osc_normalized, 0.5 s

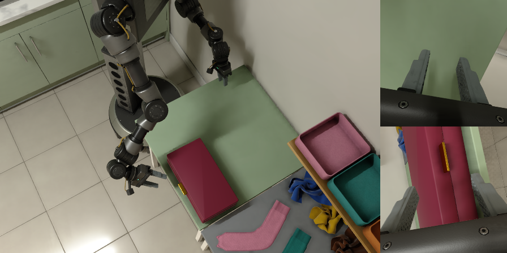R 438 -577 129, 82 30 -49, -31 -49 -82, 70. L 457 66 62, 26 -16 -95, -81 49 -31, 36. Base. Camera 714 -936 1753, -16 37 -91, 89 46 3

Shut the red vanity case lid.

[-0.417, 0.099, 0.029, -0.269, 0.076, -0.067, -0.27, 0.000, 0.000, 0.000, 0.000, 0.000, 0.000, 0.34, 0.000, 0.000, 0.000]
